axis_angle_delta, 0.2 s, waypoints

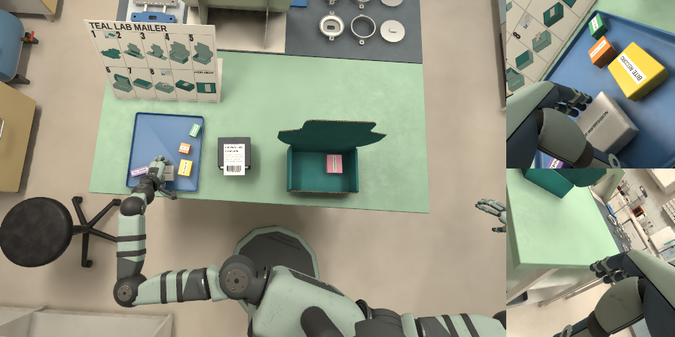R 514 -503 994, 10 14 -98, 57 80 17, 81, tips 12 -10 103, 18 88 105, 3 90 106, -11 90 102. L 280 596 879, 1 1 -100, -94 -34 -1, 81, tips 12 8 104, 18 -86 105, 3 -86 105, -11 -86 102. Base. Camera 224 238 1964, 17 5 -98, 35 -94 1

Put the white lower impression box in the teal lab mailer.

right position: 0.0 0.0 0.0; thumb: 0.0 0.0 0.0; index: 0.0 0.1 0.0; middle: 0.0 0.0 0.0
left position: 0.0 0.0 0.0; gripper: 7.0; thumb: 0.0 -0.8 0.1; index: 0.0 0.3 0.0; middle: 0.0 0.4 0.0; ring: 0.1 0.3 0.0
base: 0.0 0.0 0.0
